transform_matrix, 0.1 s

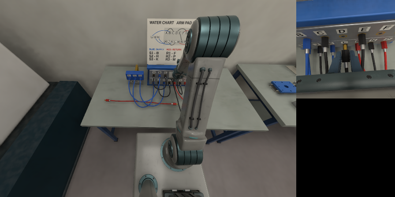R 601 -54 963, 57 -1 -82, -2 -100 0, 19. Base. Head 0 55. Camera -5 149 1537, 57 0 -82, 0 -100 0
matrix: 0.820 -0.019 0.572 0.601 -0.016 -1.000 -0.010 -0.054 0.572 -0.001 -0.821 0.963; gripper: 0.019
base: 0.000 0.000 0.000
head: -0.001 0.961

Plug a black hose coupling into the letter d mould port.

matrix: 0.820 -0.028 0.571 0.602 -0.023 -1.000 -0.015 -0.051 0.572 -0.001 -0.821 0.945; gripper: 0.000
head: -0.001 0.960
